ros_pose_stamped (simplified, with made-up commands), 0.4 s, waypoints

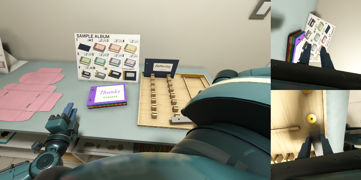R 143 -437 57, -1 0 -100, -83 56 1, 27. L 473 5 114, 88 -47 -9, 12 2 99, 26. Base. Head -36 44. Camera 96 -48 487, 58 -42 -70, -59 -81 0
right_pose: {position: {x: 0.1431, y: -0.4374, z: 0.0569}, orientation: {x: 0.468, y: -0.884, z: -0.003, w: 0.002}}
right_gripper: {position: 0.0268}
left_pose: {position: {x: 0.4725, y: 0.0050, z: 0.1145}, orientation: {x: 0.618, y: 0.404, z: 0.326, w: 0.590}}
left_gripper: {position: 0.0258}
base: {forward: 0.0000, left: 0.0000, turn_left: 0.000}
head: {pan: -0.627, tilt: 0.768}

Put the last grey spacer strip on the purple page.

right_pose: {position: {x: 0.2294, y: -0.4074, z: 0.0950}, orientation: {x: 0.614, y: -0.789, z: -0.004, w: 0.000}}
right_gripper: {position: 0.0187}
left_pose: {position: {x: 0.4725, y: 0.0050, z: 0.1142}, orientation: {x: 0.618, y: 0.404, z: 0.326, w: 0.590}}
base: {forward: 0.0000, left: 0.0001, turn_left: 0.000}
